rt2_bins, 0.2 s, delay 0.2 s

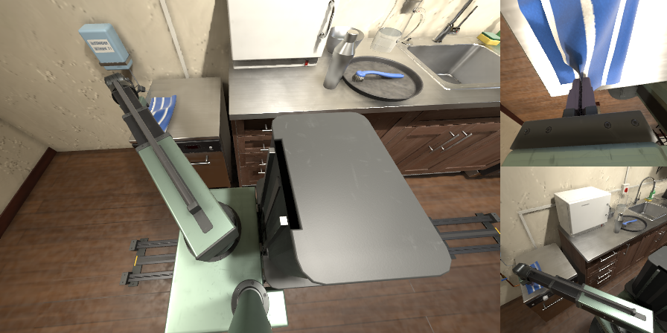R 428 -562 793, -5 0 -100, -100 -4 5, 2. Base. Camera -49 102 1371, -3 -52 -85, -100 7 0

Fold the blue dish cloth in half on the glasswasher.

0 128 128 126 128 128 128 255 128 128 128
